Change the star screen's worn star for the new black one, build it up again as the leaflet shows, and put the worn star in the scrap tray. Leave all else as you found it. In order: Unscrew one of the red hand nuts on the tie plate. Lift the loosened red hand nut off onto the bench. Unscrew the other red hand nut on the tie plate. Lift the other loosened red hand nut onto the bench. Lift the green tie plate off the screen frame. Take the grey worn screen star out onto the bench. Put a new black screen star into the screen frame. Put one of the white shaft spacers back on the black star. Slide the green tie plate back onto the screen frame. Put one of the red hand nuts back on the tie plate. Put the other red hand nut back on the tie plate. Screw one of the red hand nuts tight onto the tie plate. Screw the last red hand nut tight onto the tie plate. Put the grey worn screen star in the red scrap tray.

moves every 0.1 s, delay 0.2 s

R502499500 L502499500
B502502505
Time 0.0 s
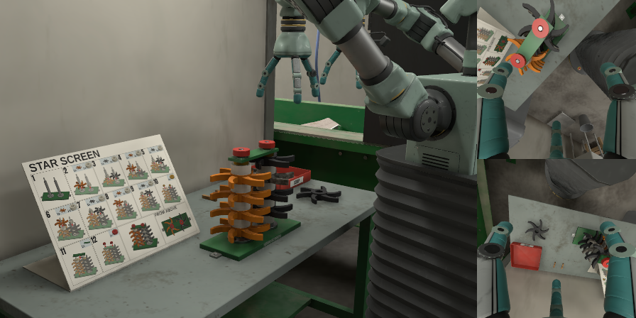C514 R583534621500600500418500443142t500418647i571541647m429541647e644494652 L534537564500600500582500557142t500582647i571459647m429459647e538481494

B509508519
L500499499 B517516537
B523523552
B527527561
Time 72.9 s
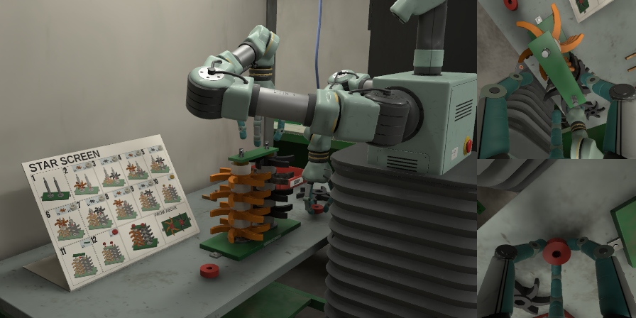C514 R563632619501600500402501519036t500473645i524513646m478512645e592544676 L516567576500600500421500561085t500551647i544475647m456475647e487530517

Rt500497500i503502500m498502500
Rt500496500i503502500m497502500
Rt500491501i508505501m491506501
Rt500489501i510506501m489507501
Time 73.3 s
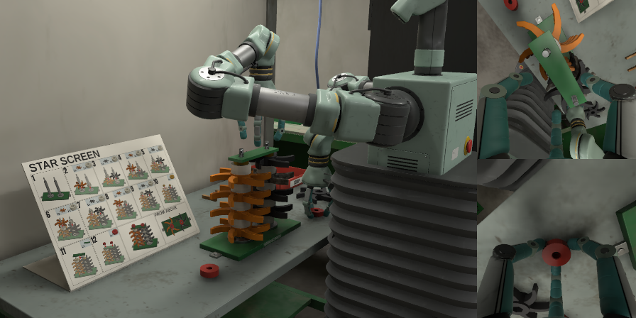C514 R563634619500600500402500519040t500471646i525514645m476513645e592546675 L516567576500600500421500561085t500551647i544475647m456475647e487530517

Rt500488501i511507501m489508501
Rt500490501i509506501m490507501 L501499500
Ri507505502 L500507501
Rt500499500i501501501m499501501 L500517501t500497500i498501500m502501500
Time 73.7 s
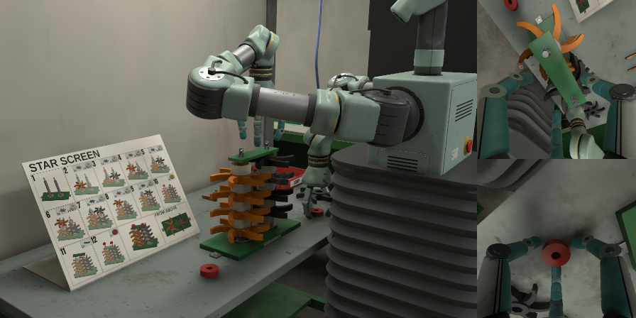C514 R563634619500600500402500519057t500462646i531518645m469518645e592546675 L516567576500600500421500561085t500551647i544475647m456475647e487530517

Rt500509498i490494498m511493498 L500526501t500496500i495503500m505503500
Rt500518496i480488494m521487494 L500529500t500498500i499501500m501501500
R502501500t500521495i475486491m526485491 L500524500t500492500i493504500m507504500
Ri484491494m516491494 L501516499t500488500i489506500m510506500
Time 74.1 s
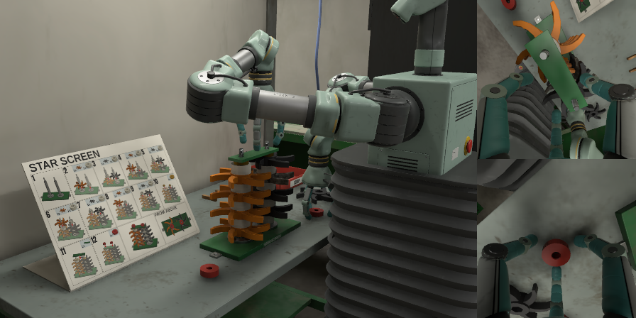C514 R562634619500600500402500519056t500463645i531518645m469518645e592546675 L515572576500600500421500561080t500548647i541476647m459476647e487535516

Rt500507500i493496499m507496499 L502508499t500488500m510506500
Rt500500501i501501502m499501502 Lt500488500i489506500m511506500
Rt500495502i506503503m494504503 Lt500498499i497502499m503502499
R501499500 Lt500490497i490507496m510507496
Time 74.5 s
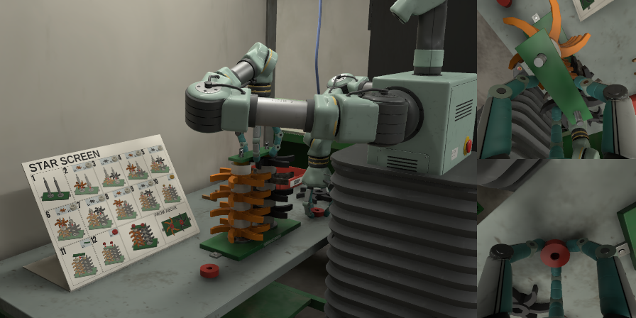C514 R563635619500600500402500519038t500471644i522513643m478512643e592546675 L515577576500600500421500561061t500539647i533481647m467481647e486538516

R501487500 Lt500482494i482512492m518512492
R501472500500502500500t500494501i507504501m493504501 Lt500478493i480513491m520514491
R500452500500514500500 L501497500t500475492i483514492m517514492
R500437499500530500500t500498500 L502493500t500474492i490514495m510514495
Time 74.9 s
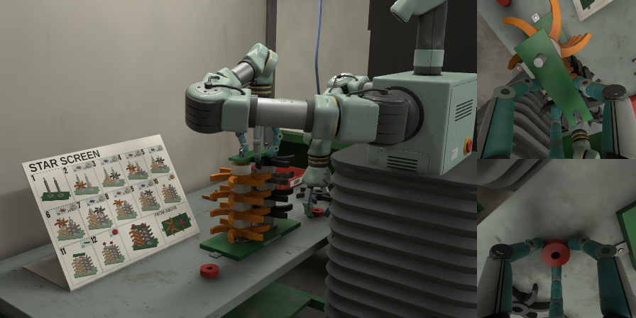C514 R563634619500600500402501519047t500467646i526515646m474515646e592545675 L515578576500600500421500561050t500538646i525483645m475483645e486538516

R500430499500549500500t500497500i504502500m496502500 L502484500t500476493i494515496m507515496
R501428500500562500500 L502475500i495516495m506516495
R500430499500570500500t500497500i503502500m497502500 L500462499
R499431498500573500500t500498500e509477501 L498455496t500476492i495517495m505517495
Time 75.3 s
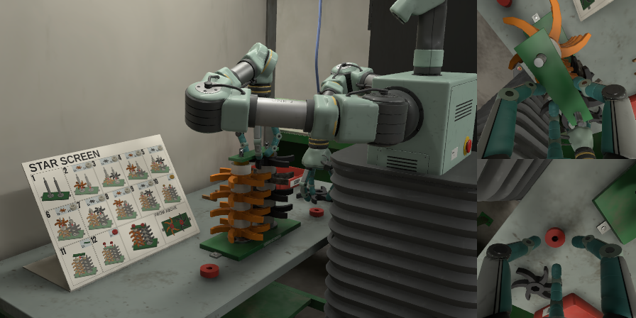C514 R562615619500600500414500551059t500462646i532519646m468519646e596533677 L515576576500600500421500561042t500538647i519484644m481484644e487536516

R494433493500575500500 L487457487
R488434489500576499500t500498500i502501500m498501500 L473468475i496517495m503517495
R482437485500576499500 L459481463
R477440481500575499500t500498500 L449492455i498517495m502517495
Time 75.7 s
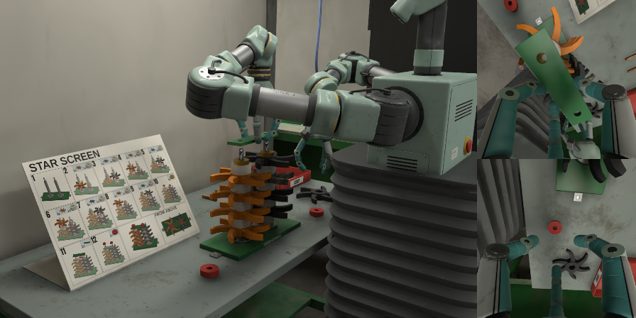C514 R561593618500600500475500597064t500460646i535520646m465520646e597525677 L513564575500600500421500561042t500539647i519485644m481485644e488527512

R470447476500575500500 L444497450i487511492m513511492
R464455471500575500500t500498500i502501500m498501500 L442500449
R458463467500576500500t500499500 L443501448
R454470464500576500500t500498500 L444501449
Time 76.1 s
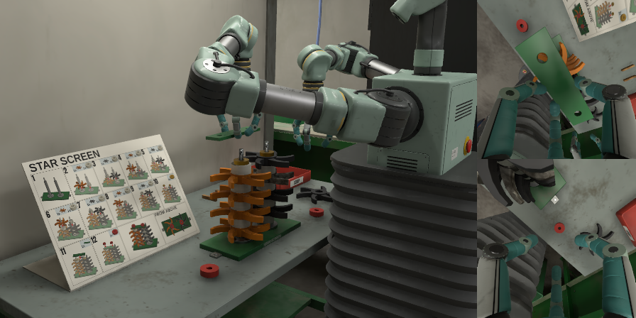C514 R553575612500600500553500584067t500458646i536521646m464521646e590518670 L497562561500600500421500561041t500539647i518485643m482485643e491525493

R452478462501576500500t500499500e458497454 L450500453i492513495m508513495
R450485461501575500500t500499500i501501500m499501500e458502451 L458499460
R452499462500572500500e460511453 L472498473
R455512465500567501500e463520456 L485497485
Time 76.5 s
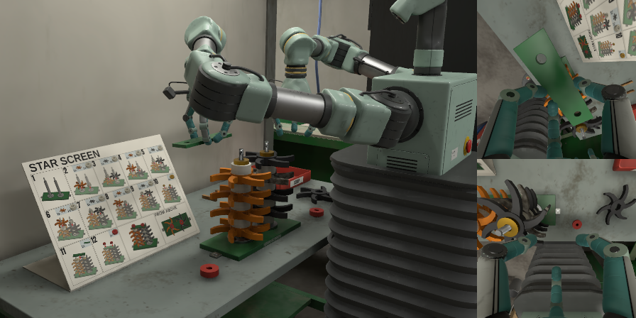C514 R540567603501600500596499528070t500456646i537521646m463521646e581515660 L481563548501600500421500561038t500538647i515484642m485484642e494526482

R466526474500551501500e470527467 Li493514494
R479534483500533501500e479533481
R490529492500517501500 Lm507514494
hold
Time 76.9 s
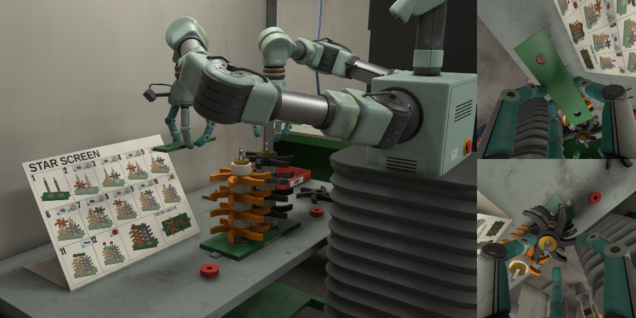C514 R523570591501600500588499453072t500456646i538522646m462522646e567522645 L473563541500600500421500561038t500538647i515484642m485484643e496526478

hold
R502501499 Li494515495
hold
Lm506515495
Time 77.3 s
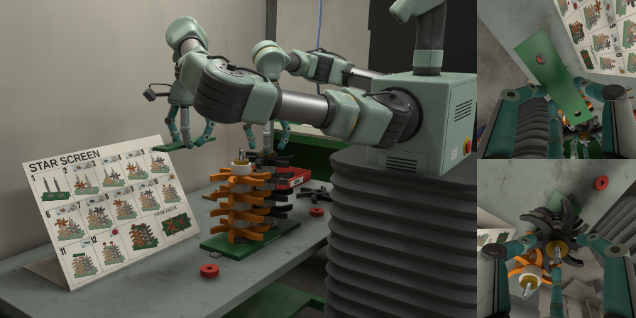C514 R521576590500600500583499444072t500456646i538522646m462522646e566526644 L473563541500600500421500561038t500538647i515484642m485484642e496526478

R502500500 Li491512494m508512494
R502507500
R503518500
R503529499
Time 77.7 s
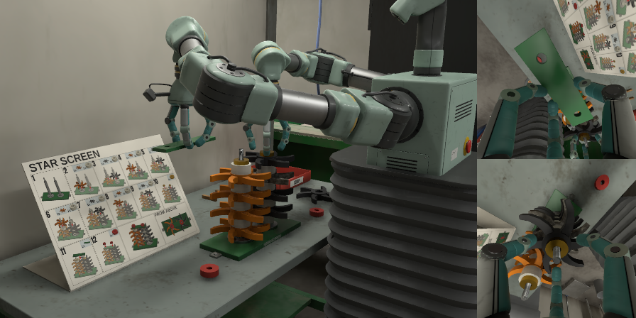C514 R521577590500600500583500444072t500456646i538522646m462522646e566526644 L473563541500600500421500561038t500538647i515484643m485484642e496526478

R502536499
R502536500
R502532500t500502500i498499500m502499500
R502524501t500504500i494497500m505497500
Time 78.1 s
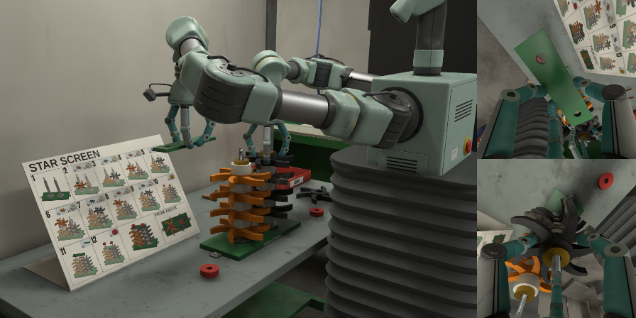C514 R522586590500600500583499444072t500456646i538522646m462522646e565533645 L473563541500600500421500561038t500538647i515484643m485484642e496526478

R502516500t500501500i499499500m501499500
R501509500t500508500i493496500m507496500
Rt500512500i490494500m510494500
R502502500
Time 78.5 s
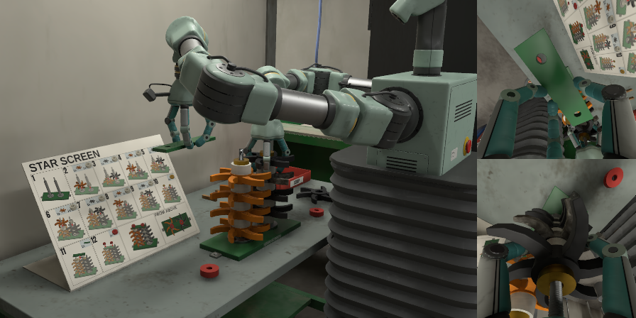C514 R522594590500600500583499444066t500459646i535520646m465521646e565538646 L473563541500600500421500561038t500538647i515484643m485484642e496526478

Rt500502500i499499500m501499500
Rt500507497i490494496m510494496
Rt500516494i480488491m520488491
R502496500t500521492i474485488m526485488
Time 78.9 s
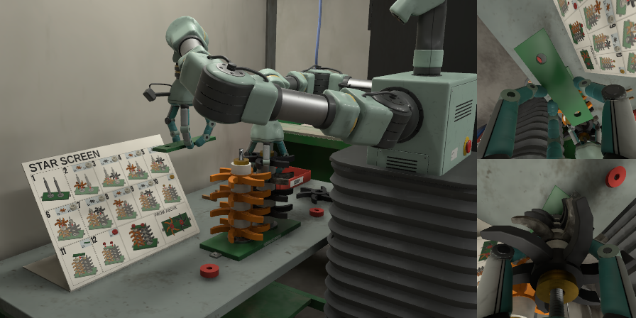C514 R522594590500600500583500444053t500466647i530517647m470517647e564538646 L473563541500600500421500561038t500538647i515484643m485484642e496526478

R502491500
R502482500i476486489m524487489
R502471501
R502459501
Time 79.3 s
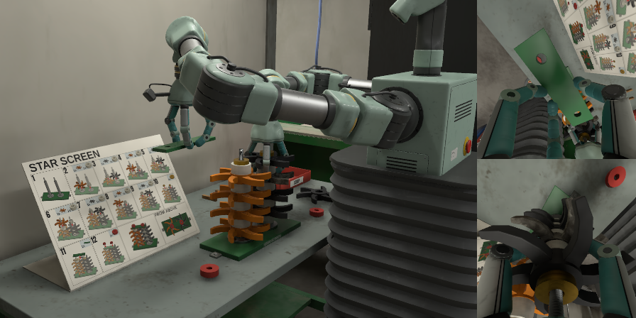C514 R522594590500600500583499444050t500467646i528516646m471516646e564538646 L473563541500600500421500561038t500538647i515484643m485484642e496526478

R502447500
R502440500 Li492514494
R502438500
R502444500
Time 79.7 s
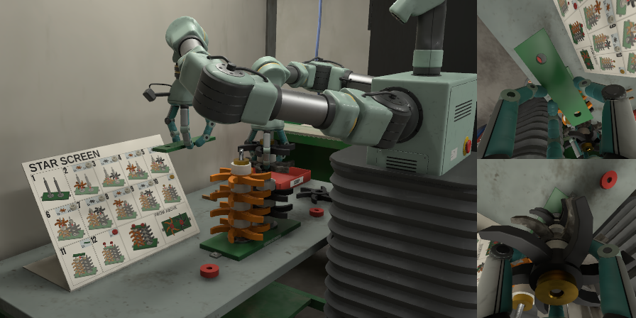C514 R522582590500600500583500444050t500467646i528516646m472516646e566527645 L473563541500600500421500561038t500538647i515484643m485484642e496526478

R502453500
R503468500
R503481500
hold
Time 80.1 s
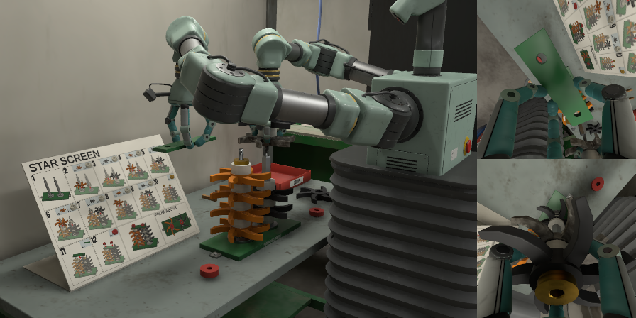C514 R522566590500600500583500444050t500467646i528516646m472516646e567516642 L473563541500600500421500561038t500538647i515484643m485484642e496526478

hold
hold
hold
R498497513e501504505
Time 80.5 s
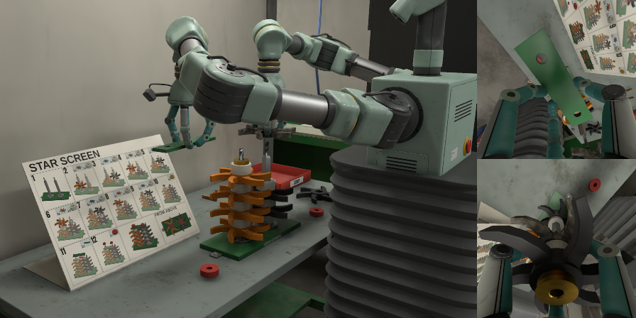C514 R522563590500600500583499444050t500467646i528516646m472516646e568515642 L473563541500600500421500561038t500538647i515484643m485484642e496526478

R495497528e505504512
R490497547e512501521
R487499560e515502525
R485506567e515505526
R485516567e513511525
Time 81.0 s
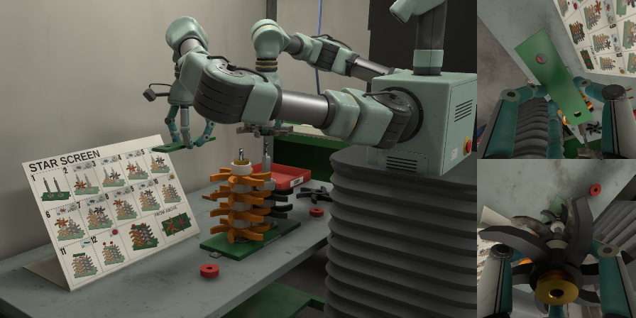C514 R520563596500600500583500444050t500467646i528516646m472516646e569516646 L473563541500600500421500561038t500538647i515484643m485484642e496526478

R487531561
R489544554
R491554547
R492559542
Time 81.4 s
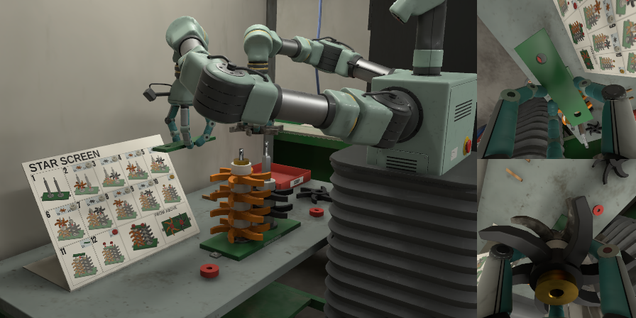C514 R515567617500600499583499444049t500467646i528516646m472516646e574518654 L473563541500600500421500561038t500538647i515484643m485484642e496526478

R493562536
R494565530
R496568523
R498570517
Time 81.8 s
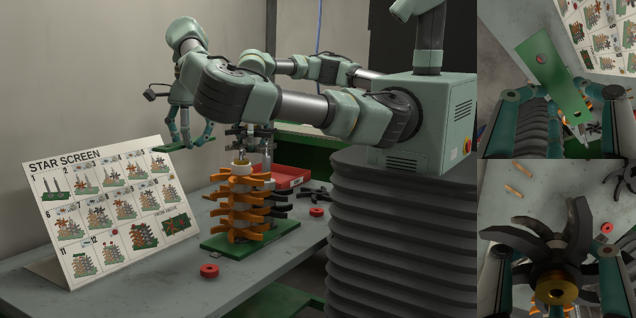C514 R511588632501600499583499444049t500467646i528516646m472516646e576533661 L473563541500600500421500561038t500538647i515484643m485484642e496526478

R500572512
R501572508
R502567504
R502559501 Lm507513495
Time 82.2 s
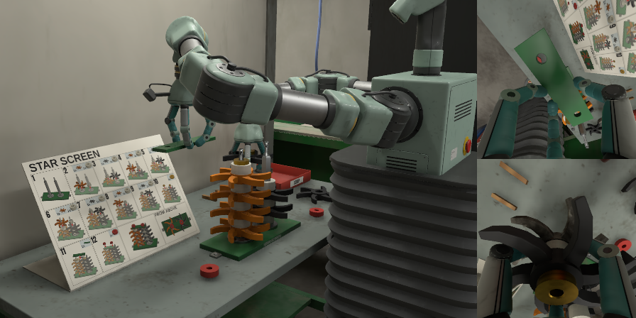C514 R510608637501600499583499444049t500467646i528516646m472516646e576544662 L473563541500600500421500561038t500538647i515484643m485484642e496526478

R502545500
R502532499t500515495i482489493m518489493
R502518499t500505498i493496498m506496498
R502509499t500499500i501500500m499500500
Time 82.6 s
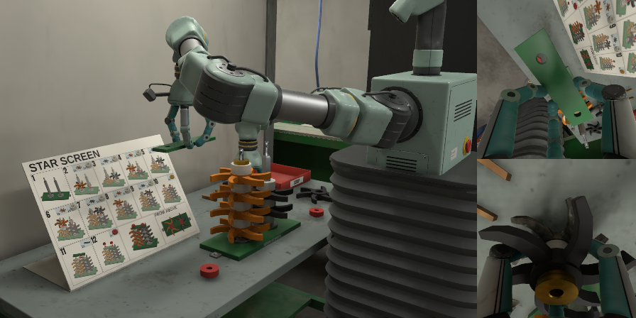C514 R510628638501600499583499444049t500467646i528516646m472516646e576557661 L473563541500600500421500561038t500538647i515484643m485484642e496526478

Rt500498500i502501500m498501500
Rt500497500i503501500m497502500
Rt500496500i503502500m497502500
Rt500491500i508505500m493505500
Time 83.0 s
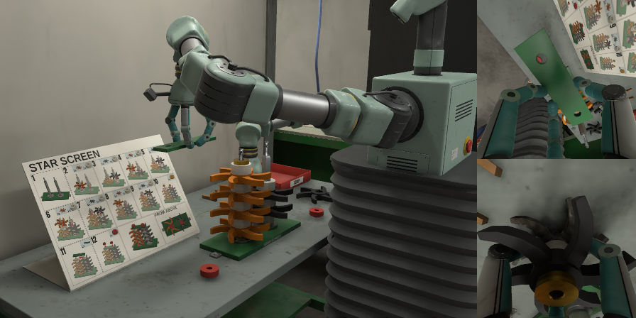C514 R510633638500600500583500444054t500465646i531517646m470517646e576561660 L473563541500600500421500561038t500538647i515484643m485484642e496526478

Ri507504501m493504501
Rt500495501
hold
hold
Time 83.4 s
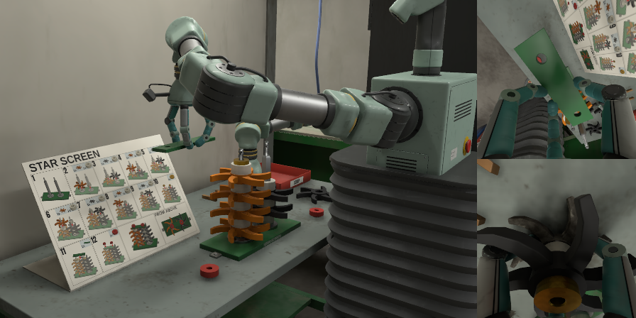C514 R510634638500600500583500444068t500457646i536521646m464521646e576561660 L473563541500600500421500561038t500538647i515484643m485484642e496526478

hold
R502498500
hold
hold
Li493515494m507514494
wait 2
R502483500
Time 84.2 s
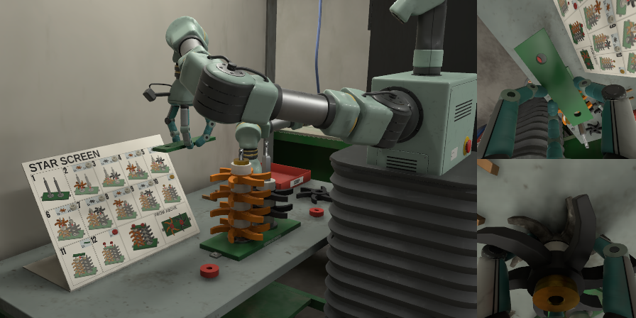C514 R510633638500600500583500444072t500456647i538522647m462522647e577561660 L473563541500600500421500561038t500538647i515484643m485484642e496526478

R502466500e499484503 Li492512494m508512494
R502445500
R504436500
R512438504
R523450509
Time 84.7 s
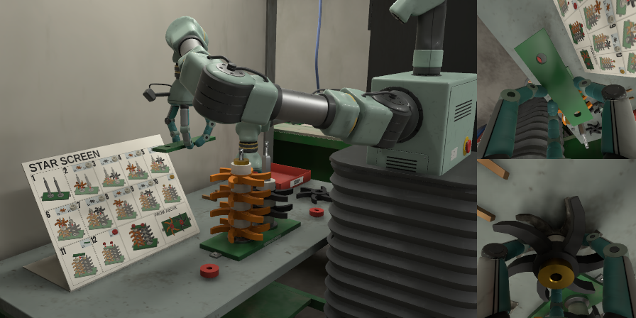C514 R510623638500600500583500444072t500456647i538522647m462522647e577553662 L473563541500600500421500561038t500538647i514484643m485484642e496526478

R539469515
R553486521
R564499526
R569506529
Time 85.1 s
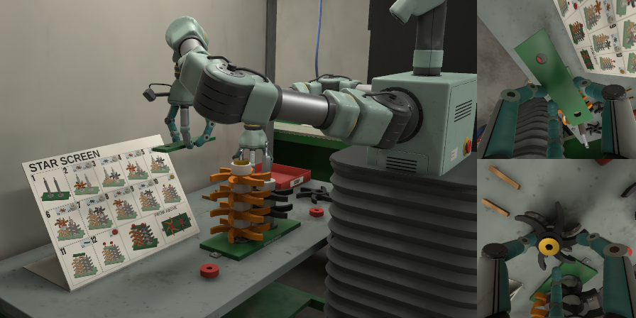C514 R515609640500600500583500444072t500456647i538522647m462522647e581546667 L473563541500600500421500561038t500538647i514484643m485484642e496526478

R571509529
R571512529500501499500
R570515528
R569520528
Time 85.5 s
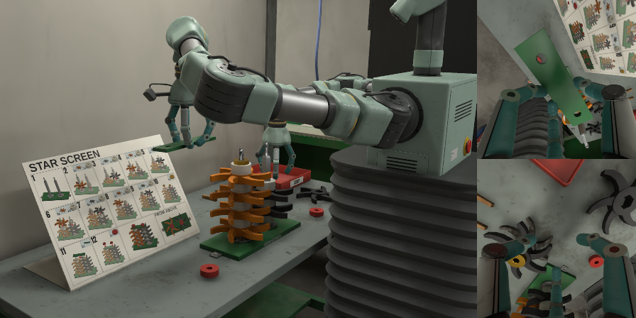C514 R536610648500600500583500444072t500456647i538522647m462522647e599546680 L473563541500600500421500561038t500538647i514484642m485484642e496526478

R568523528
R565525527
R554527521
R539527515
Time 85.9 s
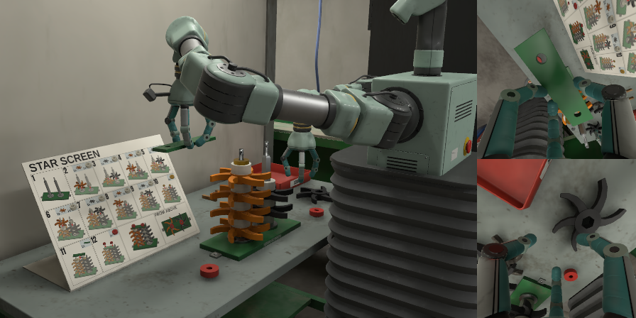C514 R560617658500600500582500443072t500456647i538522647m462522647e625550690 L473563541500600500421500561038t500538647i514484642m485484642e496526478

R523521508
hold
hold
hold
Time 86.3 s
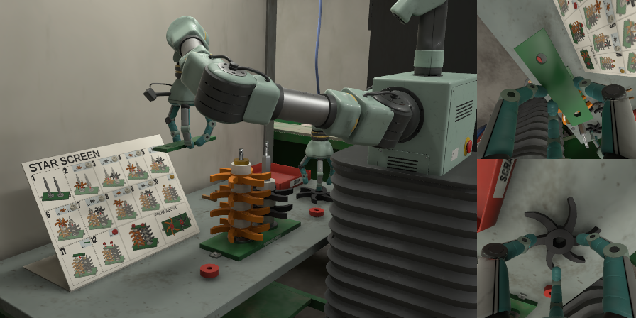C514 R572625663501600500582499443072t500456647i538522647m462522647e635554691 L473563541500600500421500561038t500538647i514484642m485484642e496526478

hold
hold
L502497500
R501499500
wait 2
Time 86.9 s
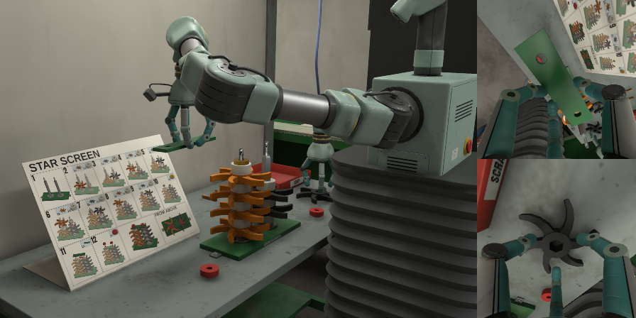C514 R572626663501600500582499443072t500456647i538522647m462522647e635554691 L473563541500600500421500561038t500538647i514484642m485484642e496526478

R501505500
R501511499
R501515499
R502515499t500505500i496498500m504498500
R501512500t500512500i489494500m510494500
R501509500t500512500m510494500
